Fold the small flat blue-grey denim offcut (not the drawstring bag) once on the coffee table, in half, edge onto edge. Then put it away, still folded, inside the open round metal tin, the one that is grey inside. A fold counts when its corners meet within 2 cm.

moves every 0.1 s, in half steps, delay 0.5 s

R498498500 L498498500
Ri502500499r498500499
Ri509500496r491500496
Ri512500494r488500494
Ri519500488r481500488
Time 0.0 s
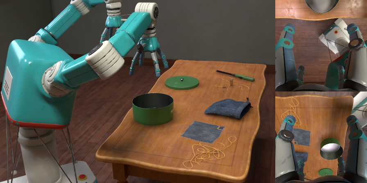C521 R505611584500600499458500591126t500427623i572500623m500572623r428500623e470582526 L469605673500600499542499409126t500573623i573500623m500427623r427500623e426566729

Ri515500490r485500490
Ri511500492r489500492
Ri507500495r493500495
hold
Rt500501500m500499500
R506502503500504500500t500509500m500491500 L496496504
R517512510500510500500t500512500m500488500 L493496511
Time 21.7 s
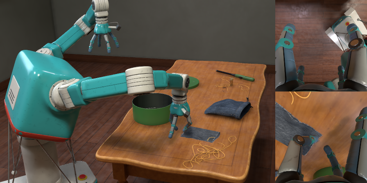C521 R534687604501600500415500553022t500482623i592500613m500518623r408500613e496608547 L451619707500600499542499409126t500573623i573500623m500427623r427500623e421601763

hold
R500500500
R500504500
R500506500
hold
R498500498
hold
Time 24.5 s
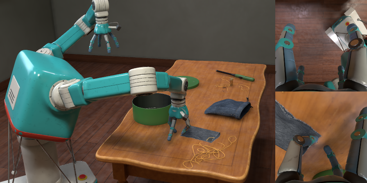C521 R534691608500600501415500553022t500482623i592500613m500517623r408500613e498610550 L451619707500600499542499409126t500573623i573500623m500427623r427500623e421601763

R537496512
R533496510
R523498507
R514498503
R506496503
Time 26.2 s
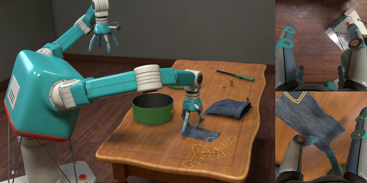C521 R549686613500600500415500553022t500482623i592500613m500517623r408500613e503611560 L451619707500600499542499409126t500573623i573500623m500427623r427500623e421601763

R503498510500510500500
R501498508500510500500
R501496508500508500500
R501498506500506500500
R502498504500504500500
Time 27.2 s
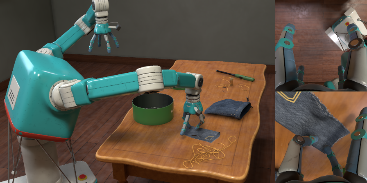C521 R550690615500600500421500561022t500482623i592500613m500517623r408500613e504613563 L451619707500600499542499409126t500573623i573500623m500427623r427500623e421601763

R505460487
R511470473500498500500
R514482463500496500500
R516492460500496500500
R516494463500496500500
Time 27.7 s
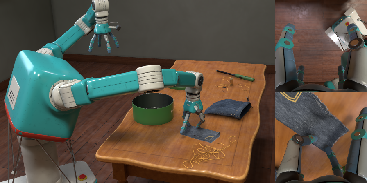C521 R550689616500600500421500562025t500480623i592500613m500519623r408500613e504612563 L451619707500600499542499409126t500573623i573500623m500427623r427500623e421600763

R511496473
R506498485500498500500
R503498492
hold
hold
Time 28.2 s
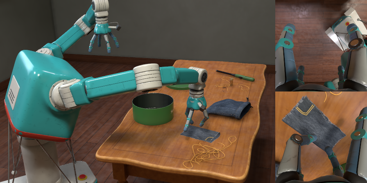C521 R553683608500600500420500560029t500478623i592500613m500521623r408500613e502610559 L451619707500600499542499409126t500573623i573500623m500427623r427500623e421600763

R498506502500498498500
R498518502500496498500
R498528500
R500534500500498500500
R500532500
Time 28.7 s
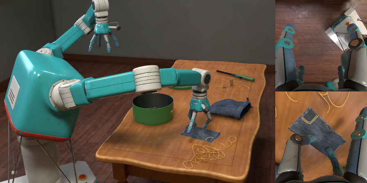C521 R555683604500600500419500559029t500478623i592500613m500521623r408500613e502611558 L451619707500600499542499409126t500573623i573500623m500427623r427500623e421600763

R500524500
R500514500
R498508500
hold
hold
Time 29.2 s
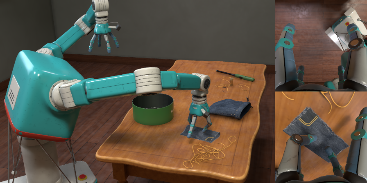C521 R555689604500600500418500557029t500478623i592500613m500521623r408500613e503614558 L451619707500600499542499409126t500573623i573500623m500427623r427500623e421600763

R500502498t500503501i505500496m500497501r495500496
Rt500504501m500496501
Rt500504500
R498504498t500506500m500495500
Rt500506500m500495500
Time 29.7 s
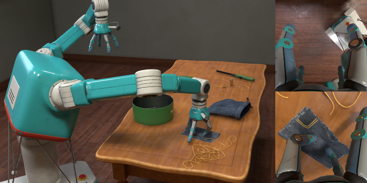C521 R555693605500600500418500557029t500478623i592500613m500521623r408500613e503615559 L451619707500600499542499409126t500573623i573500623m500427623r427500623e421600763

Rm500495500
Rt500505500m500495500
Rt500505500m500495500
Rt500505500m500496500
Rt500505500m500496500
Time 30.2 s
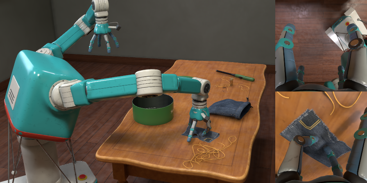C521 R555693604501600500418500557019t500484623i596500609m500516623r404500609e503615559 L451619707500600499542499409126t500573623i573500623m500427623r427500623e421601763

Rt500505500m500496500
Rm500495500
Rt500506497m500492496
R498504500t500517489i498500502m500476484r502500502
Rt500527479i495500504m500465469r505500504
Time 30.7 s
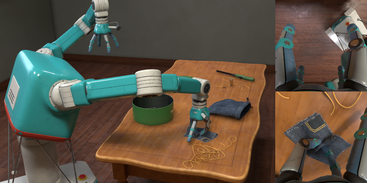C521 R555693604501600500418501557004t500492623i596500609m500509623r404500609e503615559 L451619707500600499542499409126t500573623i573500623m500427623r427500623e421601763

Rt500529476i493500506m500463465r507500506
hold
Rt500528477i495500504r505500504
Ri495500504r505500504
hold
Ri497500502r503500502
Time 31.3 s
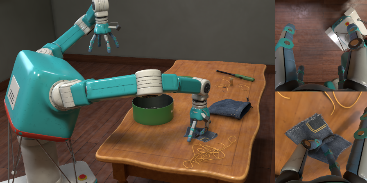C521 R556693604501600500418501557001t500494624i594500610m500508623r406500610e503615559 L451619707500600499542499409126t500573623i573500623m500427623r427500623e421601763

R500496500
R498490500
R496482500i499500501r501500501
R496462498i498500501r502500501
R498448498i499500501r501500501
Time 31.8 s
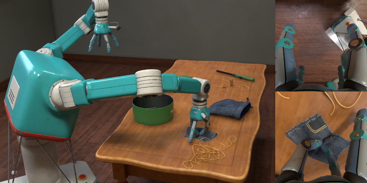C521 R556693604501600500418501557000t500494623i587500616m500507623r413500616e503615559 L451619707500600499542499409126t500573623i573500623m500427623r427500623e421600763

R498450500
R498460500i502500498r498500498
R500476500
R500490500
hold
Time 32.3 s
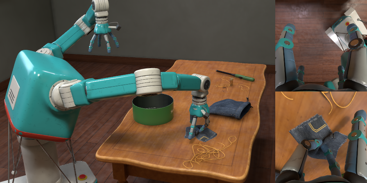C521 R555687604500600500418500557000t500494623i583500619m500507623r417500619e503614558 L451619707500600499542499409126t500573623i573500623m500427623r427500623e421600763

hold
hold
hold
R498482500
R498462502
R491436509
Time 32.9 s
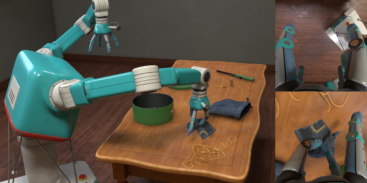C521 R555681604500600500418500557000t500494623i580500620m500507623r420500620e502611557 L451619707500600499542499409126t500573623i573500623m500427623r427500623e421600763

R482420518m500464466
R473418529
R464426540
R454444553e494470517
R447460563e495470524
R443476566
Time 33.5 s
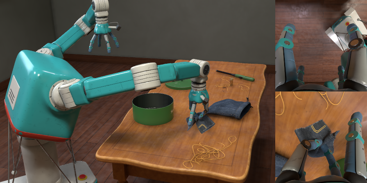C521 R554671606500600500418500557000t500494623i580500620m500507623r420500620e501608557 L451619707500600499542499409126t500573623i573500623m500427623r427500623e421600763

R440486570502500502500
R440490570
R440492570
R438496570500500500500
R440498572
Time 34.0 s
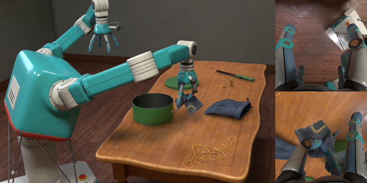C521 R544656618501600500418501557000t500494623i580500620m500507623r420500620e499600560 L451619707500600499542499409126t500573623i573500623m500427623r427500623e421600763

R440498570e500484552
R443500566
R447500559
R459498548
R472496533
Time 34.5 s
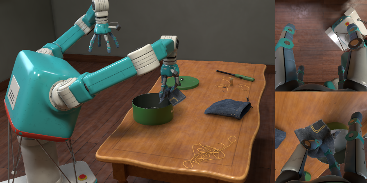C521 R526655639500600500418500557000t500494623i580500620m500507623r420500620e500597570 L451619707500600499542499409126t500573623i573500623m500427623r427500623e421600763

R482496520
hold
hold
hold
hold
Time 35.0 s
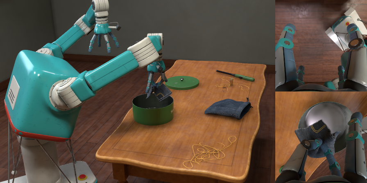C521 R513655655500600500418500557000t500494623i580500620m500507623r420500620e500593583 L451619707500600499542499409126t500573623i573500623m500427623r427500623e421600763

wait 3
R490502499
R482508500
R482526500
R490548501
R496558502
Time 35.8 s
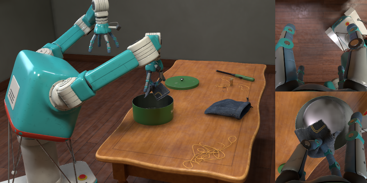C521 R511655657500600500418500557000t500494623i580500620m500507623r420500620e500593585 L451619707500600499542499409126t500573623i573500623m500427623r427500623e421600763

R498558500
R498558498e509520511
R498558500
R498556500
R500552498
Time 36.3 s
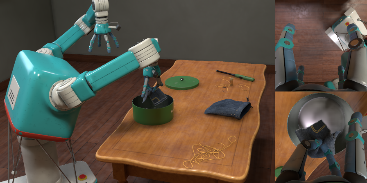C521 R508663657500600500418500557000t500494623i580500620m500507623r420500620e501595585 L451619707500600499542499409126t500573623i573500623m500427623r427500623e421600763

R500544500
R500536500500500498500
R500528500
R498520500
R498512500
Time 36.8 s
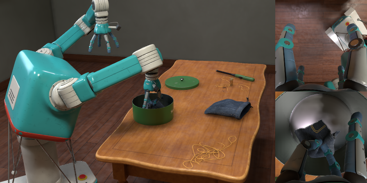C521 R508680657500600500418500557000t500494623i580500620m500507623r420500620e503601588 L451619707500600499542499409126t500573623i573500623m500427623r427500623e421600763

R500506500
R500502500
hold
hold
hold
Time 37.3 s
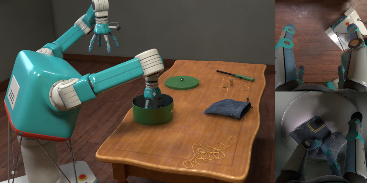C521 R508689657500600500418500557000t500494623i580500620m500507623r420500620e505606590 L451619707500600499542499409126t500573623i573500623m500427623r427500623e421600763

Rt500504494i503500498m500491493r497500498
Rt500491498m500507500
Rt500491498
Rt500487500m500507500
Rt500483502m500507500
Rt500486502m500508500
Rm500509501
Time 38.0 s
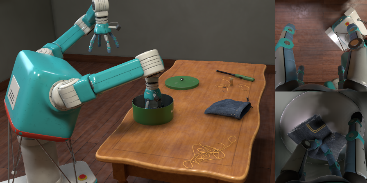C521 R508690657500600500418500557000t500494623i580500620m500507623r420500620e505607590 L451619707500600499542499409126t500573623i573500623m500427623r427500623e421600763

Rm500510501
Rm500511501
hold
Ri502500498r497500498
hold
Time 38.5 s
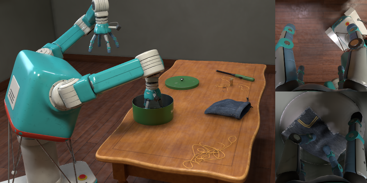C521 R508690657500600500418500557028t500474623i580500620m500516622r420500620e505607590 L451619707500600499542499409126t500573623i573500623m500427623r427500623e421600763

R498494498
R498482498i504500498
R498466500
R498446500
R500428500i502500499
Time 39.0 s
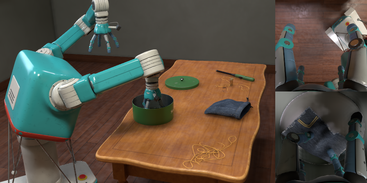C521 R508690657500600500418500557045t500471623i580500621m500529623r420500620e505607590 L451619707500600499542499409126t500573623i573500623m500427623r427500623e421600763

R498418500
R498418496e485464490
R501422488i499500500e484464482
R502426478
R504442462i498500501
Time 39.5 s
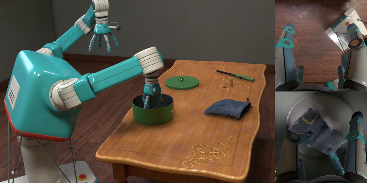C521 R508683657500600500418500557045t500471623i581500620m500529623r420500621e504604588 L451619707500600499542499409126t500573623i573500623m500427623r427500623e421600763

R505460452i495500502
R506474458i494500503
R503484474
R499494488i496500501
hold
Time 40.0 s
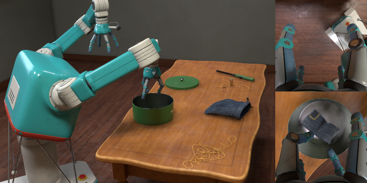C521 R509661653501600500418500557045t500471623i580500620m500529623r420500621e500594583 L451619707500600499542499409126t500573623i573500623m500427623r427500623e421600763

R500498500
hold
hold
hold
hold
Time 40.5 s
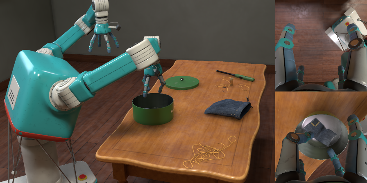C521 R510656646501600500418500557045t500471623i573500623m500529623r420500621e499593574 L451619707500600499542499409126t500573623i573500623m500427623r427500623e421601763

hold
hold
hold
hold
hold
hold
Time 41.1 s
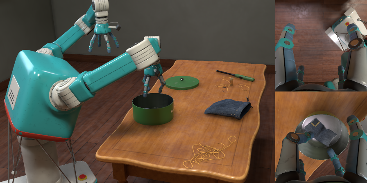C521 R510656646500600500418500557045t500471623i572500623m500529623r420500621e499593574 L451619707500600499542499409126t500573623i573500623m500427623r427500623e421600763

hold
hold
hold
hold
hold
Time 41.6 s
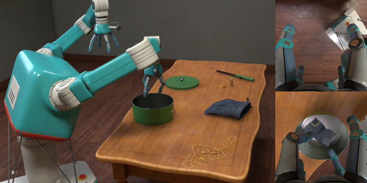C521 R510656646500600500418500557045t500471623i572500623m500529623r420500621e499593574 L451619707500600499542499409126t500573623i573500623m500427623r427500623e421600763

hold
hold
hold
hold
hold
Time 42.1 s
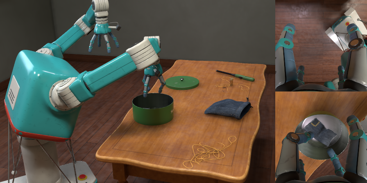C521 R510656646500600500418500557045t500471623i572500623m500529623r420500621e499593574 L451619707500600499542499409126t500573623i573500623m500427623r427500623e421600763

done
